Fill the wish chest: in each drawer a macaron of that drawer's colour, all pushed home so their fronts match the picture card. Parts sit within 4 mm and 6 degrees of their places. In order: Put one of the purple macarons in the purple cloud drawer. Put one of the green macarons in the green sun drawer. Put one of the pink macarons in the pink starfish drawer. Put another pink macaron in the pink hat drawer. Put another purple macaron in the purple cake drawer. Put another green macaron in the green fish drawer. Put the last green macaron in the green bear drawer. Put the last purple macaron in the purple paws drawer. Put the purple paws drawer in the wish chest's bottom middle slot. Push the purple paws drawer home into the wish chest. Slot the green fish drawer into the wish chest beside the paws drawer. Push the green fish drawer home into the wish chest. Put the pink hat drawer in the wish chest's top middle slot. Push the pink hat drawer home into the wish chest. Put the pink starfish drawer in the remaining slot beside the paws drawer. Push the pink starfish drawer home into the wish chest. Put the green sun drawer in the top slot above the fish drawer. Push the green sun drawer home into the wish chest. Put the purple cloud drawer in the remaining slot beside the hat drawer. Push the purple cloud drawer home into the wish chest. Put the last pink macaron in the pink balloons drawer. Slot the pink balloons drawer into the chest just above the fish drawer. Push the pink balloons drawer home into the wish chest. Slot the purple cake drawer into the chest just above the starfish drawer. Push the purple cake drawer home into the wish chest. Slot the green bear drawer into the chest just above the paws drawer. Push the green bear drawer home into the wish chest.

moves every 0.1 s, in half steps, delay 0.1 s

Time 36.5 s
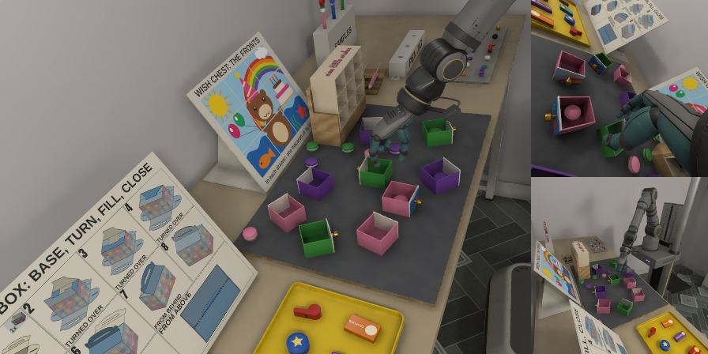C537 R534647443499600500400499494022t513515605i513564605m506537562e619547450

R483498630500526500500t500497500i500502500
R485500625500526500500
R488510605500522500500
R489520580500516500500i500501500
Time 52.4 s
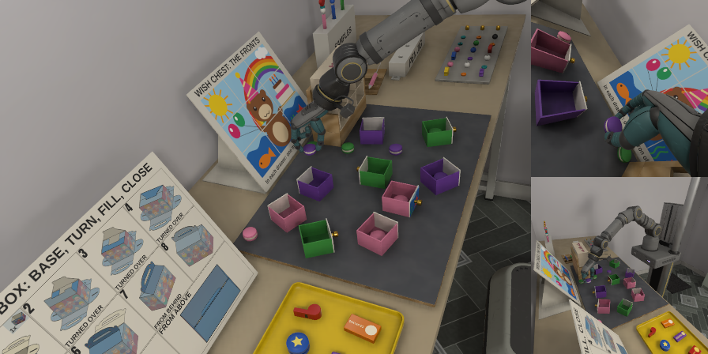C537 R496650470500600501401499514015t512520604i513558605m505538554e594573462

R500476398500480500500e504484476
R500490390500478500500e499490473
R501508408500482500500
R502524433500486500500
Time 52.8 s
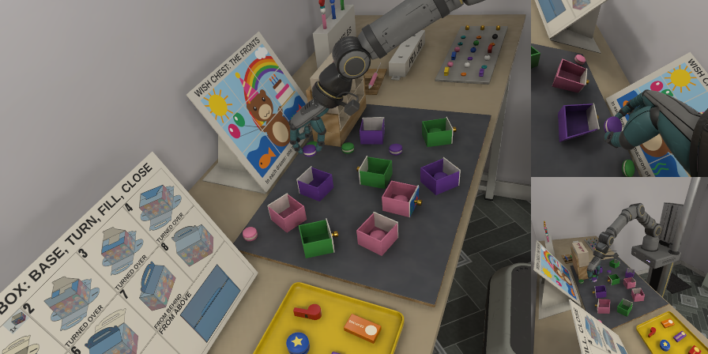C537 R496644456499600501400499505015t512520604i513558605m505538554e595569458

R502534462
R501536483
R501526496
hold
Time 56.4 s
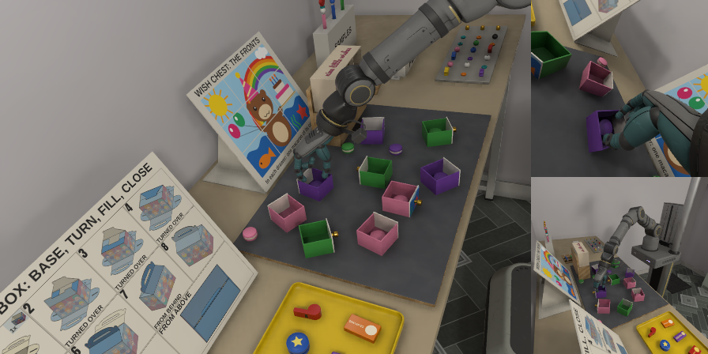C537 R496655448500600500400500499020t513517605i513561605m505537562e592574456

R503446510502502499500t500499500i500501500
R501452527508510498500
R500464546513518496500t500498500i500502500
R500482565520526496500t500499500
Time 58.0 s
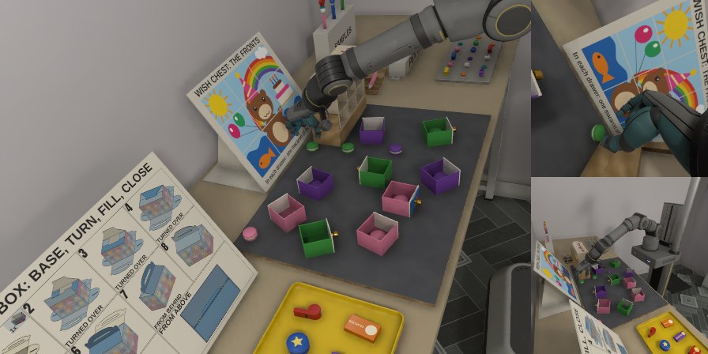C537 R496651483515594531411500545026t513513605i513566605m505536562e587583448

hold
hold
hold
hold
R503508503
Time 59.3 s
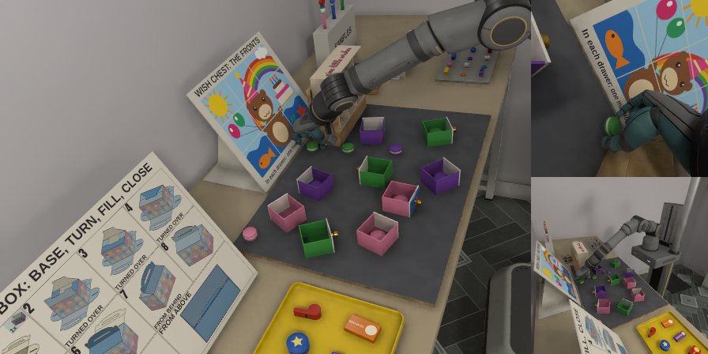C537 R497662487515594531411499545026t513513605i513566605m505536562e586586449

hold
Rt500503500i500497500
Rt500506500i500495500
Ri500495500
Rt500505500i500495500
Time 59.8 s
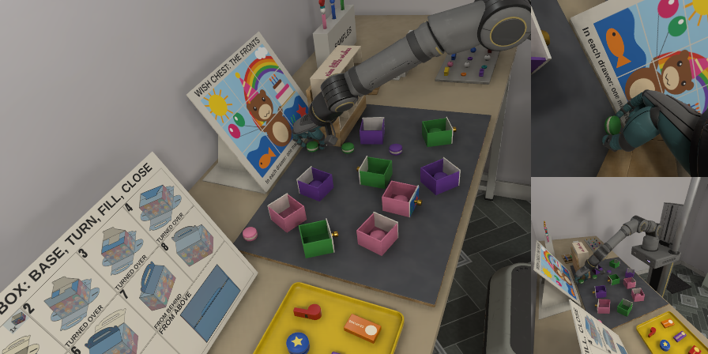C537 R498662487515594531411499545020t513517605i513562605m505536562e586586449

Rt500505500i500495500
Rt500505500i500495500
Rt500502500i500497500
Rt500503499i500495499
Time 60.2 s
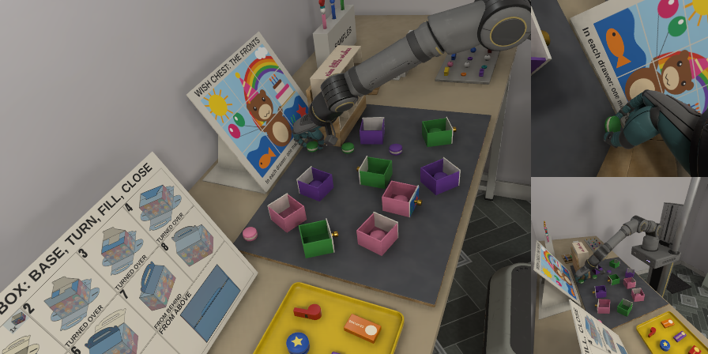C537 R498662487515594531411499545015t513520605i513559606m505536562e586586449

Rt501506498i501492498m500500498
Ri501493498m500500497
Rt500508498i501492498
Rm500500497
Rm500500497
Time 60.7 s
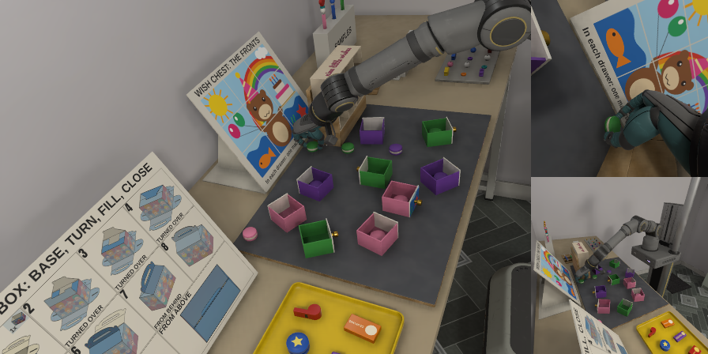C537 R498662487515594531411499545014t513520604i513558605m505536560e586586449

Rt500508499
hold
R500496500m500500498
R499486496
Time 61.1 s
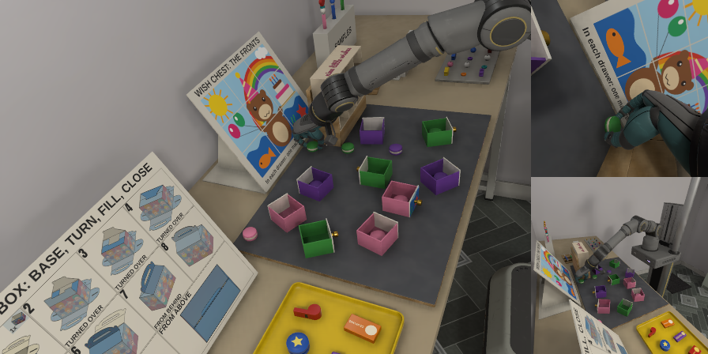C537 R498662487515594531411499545014t513520605i513558605m505536557e586586449

R496472493
R494452487m500501498
R492432479
R489418470500498500500
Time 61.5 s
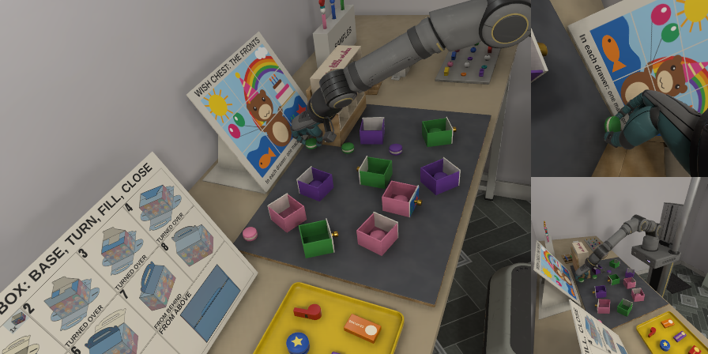C537 R497656485515594531411499545015t513520605i513558605m505537554e587584448

R489416460500494500500
R490432443500482500500
R492456427498472501500
R497478418498462499500
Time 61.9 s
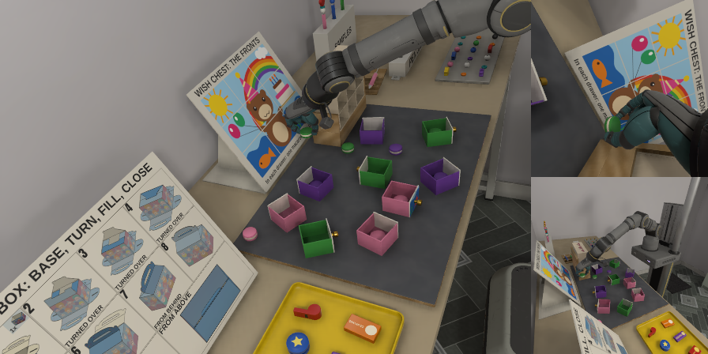C537 R495646479513594532409499541015t513520605i513558605m505537554e588580447

R498488413498456499500
R499494409498454499500
R499494407496452499500
R499496407496452499500
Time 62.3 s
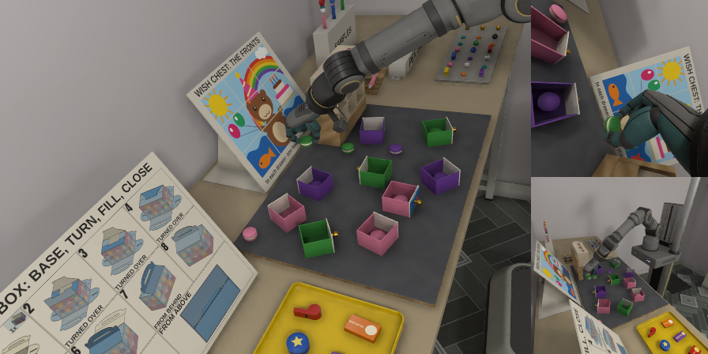C537 R494644465506594533402500519015t513520605i513558605m505537554e591574444

R497496407496452499500
R497496407496452501500
R497494407496452501500
R501496406496454499500
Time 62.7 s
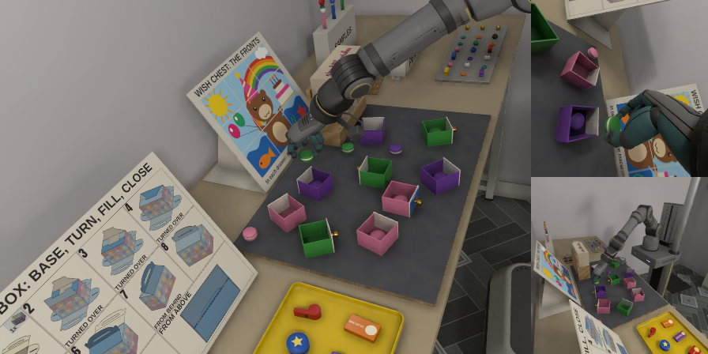C537 R494644449497595532400500491015t513520605i513558605m505537554e594570444

R501496408498454499500
R501498408498454499500
R499498409498452499500
R499498409496452499500
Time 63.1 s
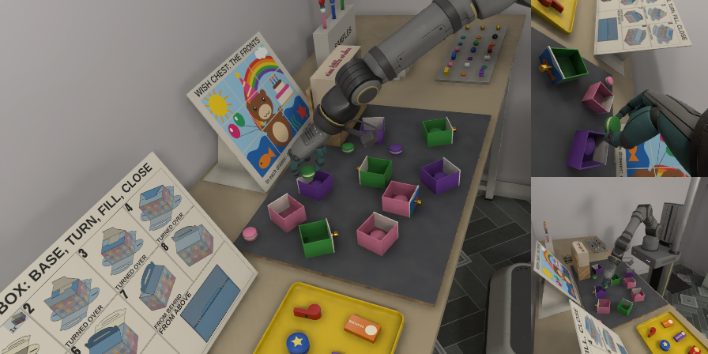C537 R494643436491595530405501469015t513520605i513558605m505537554e594569444

R500498411496452499500
R499498409496452501500
R497498409496452501500
R499498409496454501500
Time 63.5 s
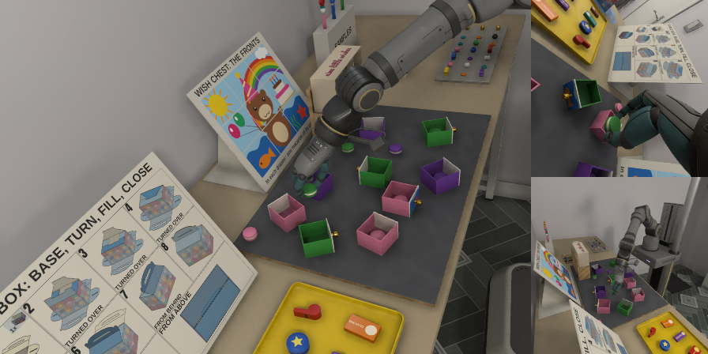C537 R493643422485595525416501446015t513520605i513558605m505537554e593571447

R498498413496456499500
R499512430496464499500
R500526450498474499500
R499538475498486501500
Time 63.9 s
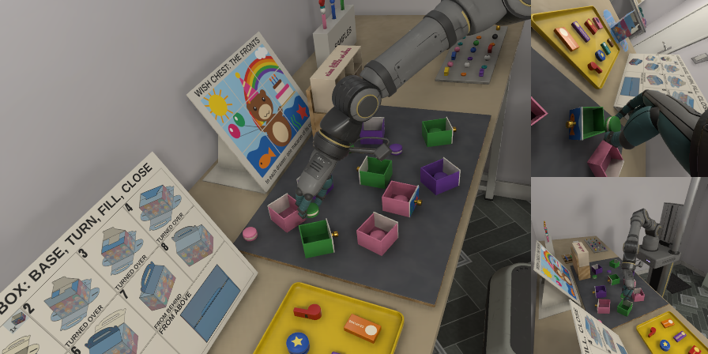C537 R493644409480596520430500429015t513520605i513558605m505537554e590577447

R499536490
R499526498
hold
hold
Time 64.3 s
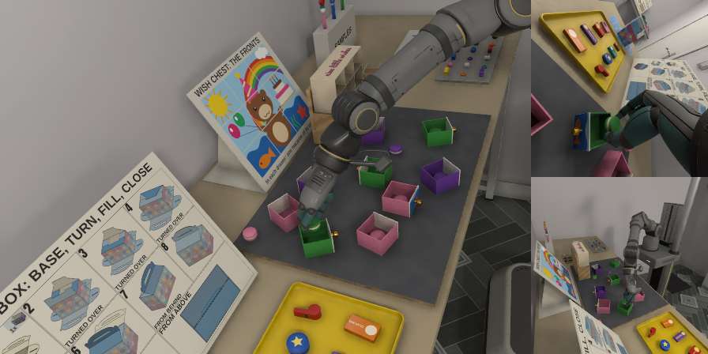C537 R493649407479596518433499426015t513520605i513558605m505537554e588581447

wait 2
R501500502
R501504502
R503508503
R503512503
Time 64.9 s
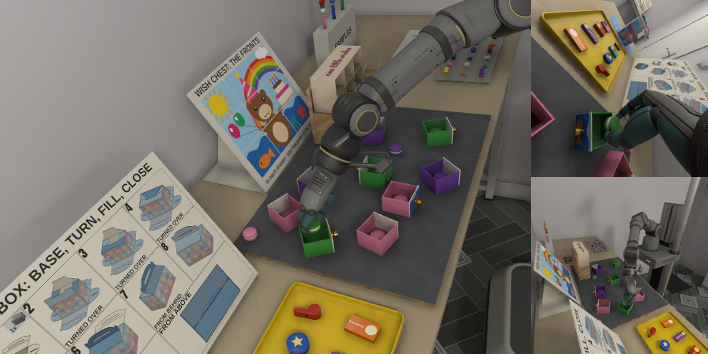C537 R493650407479596518433499426015t513520605i513558605m505537554e588581447

R503514503
R501514504
R501516504
R501514504
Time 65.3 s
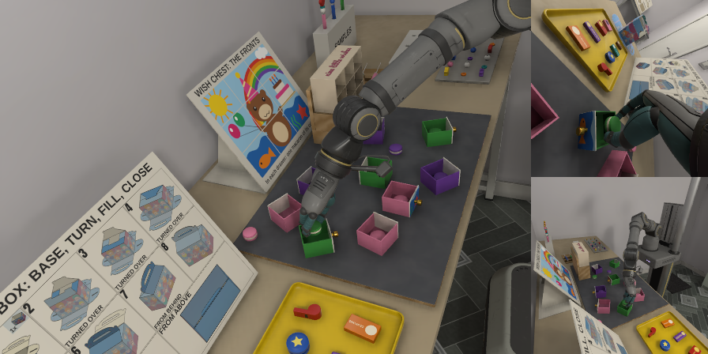C537 R493652407479596518433499426015t513520605i513558605m505537554e587582447

R503514503
R503516503
hold
R502508501t501508498i501493499
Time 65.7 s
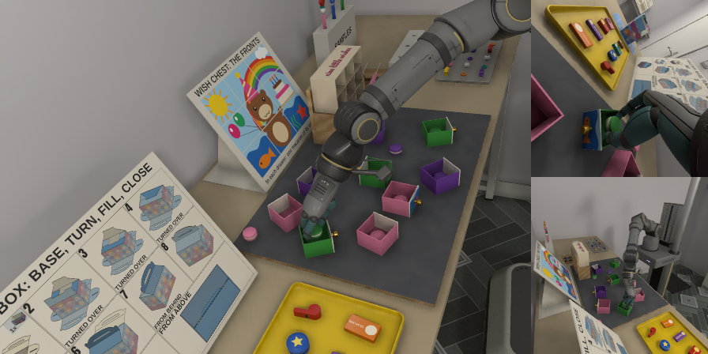C537 R493655407479596518433499426015t513520605i513558605m505537554e587583447

Rt500504499i500497499
Rt500499500i500500499
Ri500501500
Rt500498500i500501500
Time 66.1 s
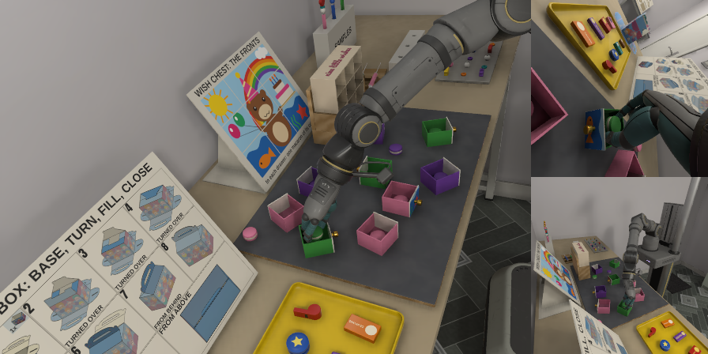C537 R493656407479596518433499426016t513519605i513559605m505537554e587583447

Rt500498500i500502500
Rt500498500
Ri500501500
Rm500500501
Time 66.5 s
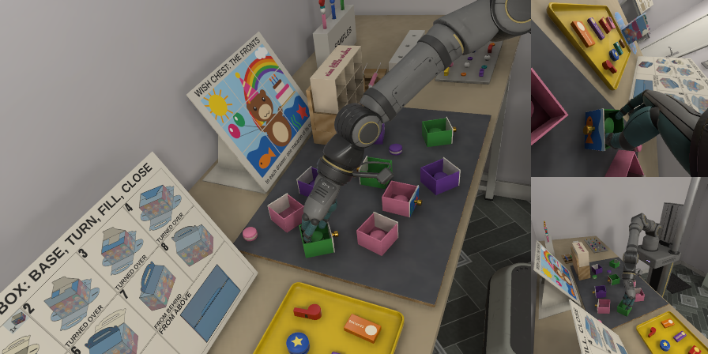C537 R493656407479596518433499426019t512518605i513561605m505537554e587583447

Rt500499500
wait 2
R501486502
R499472502
R502452508500502500500m500499502
R505442517500506500500i500501500m500499504
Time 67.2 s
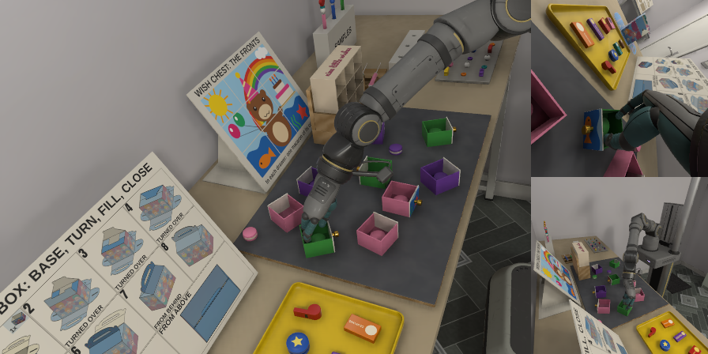C537 R493654407479596518433499426020t512517605i513561605m505537555e587582447

R515448546502518499500m500500505
R526466576502530499500t500499500i500502500m500500505
R535484602502540499500
R540494613502546501500t500498500m500500502
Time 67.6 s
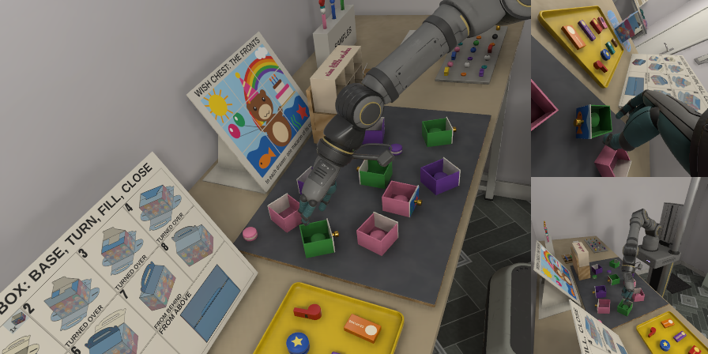C537 R495647412480596520428500431020t512516605i513562605m505537560e590576448

R541500617502548501500i500501500m500500501
R541502617504550501500i500501500m500500501e538446489
R542502619504550501500
R542500621504550501500t500499500i500502500
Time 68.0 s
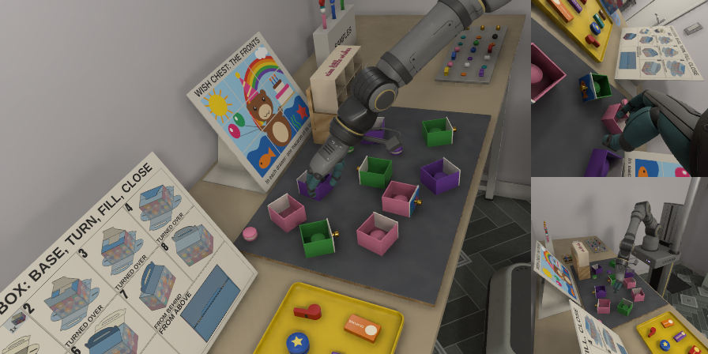C537 R502647431486595526412500453023t512515605i513564605m505536562e598564448

R544500620504550501500
R545498622504550501500t500498500
R545500622504550501500
R544500620504550501500i500501500
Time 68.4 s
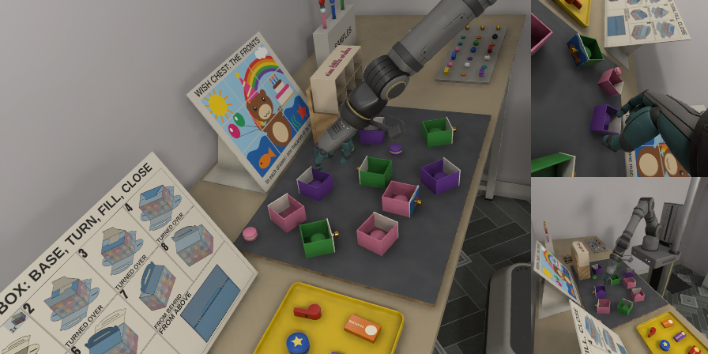C537 R507647448492595531403500475024t512514605i513565605m505536562e602560445

R542502621504548501500
R539504618504546501500t501499500
R531512601502538501500
R525522580502530499500
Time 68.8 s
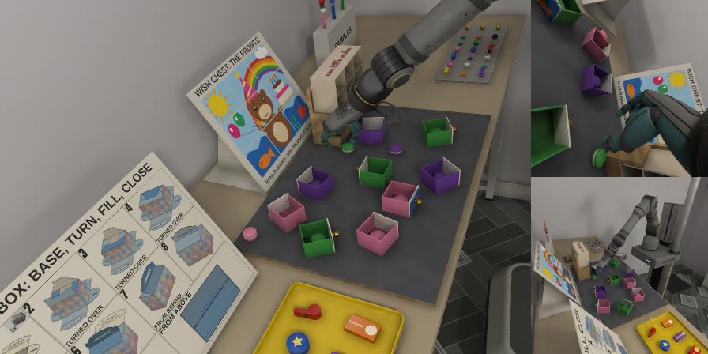C537 R514648466500594534400500500026t512513605i513566605m505536562e604558442

R515530554502518499500
R509534533
hold
R502516508
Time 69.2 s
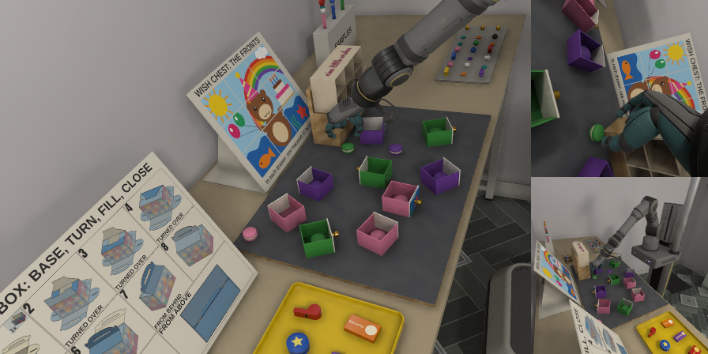C537 R517651476504594534401499513026t513512605i513566605m505536562e602560442

hold
hold
hold
hold
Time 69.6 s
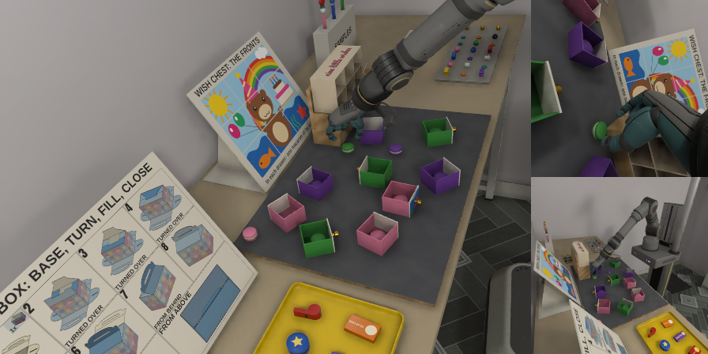C537 R517653477504594534401500514026t513512605i513566605m505536562e600561441

hold
R503508503
R504520505
R505534509
R505540511
R505538511
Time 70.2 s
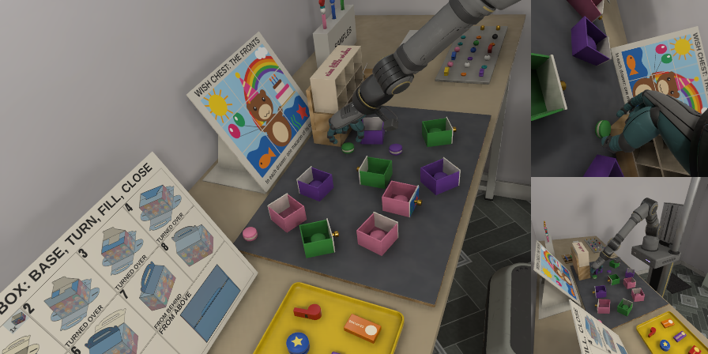C537 R518657478504594534401500514026t513512605i513566605m505536562e599562441

R507532509
R505520505
hold
hold
